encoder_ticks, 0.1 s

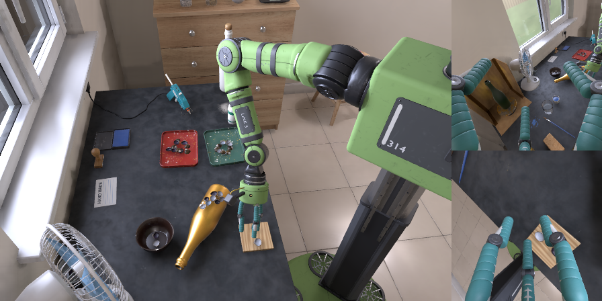R joints -33 79 -40 120 -30 -20 -90, 247 -290 881, 48 31 -82, 39 -91 -12, 44. L joints 56 31 -18 82 -64 82 -37, 540 95 1376, 4 -99 -13, -98 -7 19, 102. Torso joints 909. Camera 739 -8 1803, -55 -42 -72, -61 79 0
1676,2943,1596,3416,1711,1823,1021,44,2690,2397,1845,2984,1323,2979,1627,102,909

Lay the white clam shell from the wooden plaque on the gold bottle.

1737,2867,1506,3453,1863,1611,874,43,2690,2396,1845,2983,1322,2979,1627,102,909
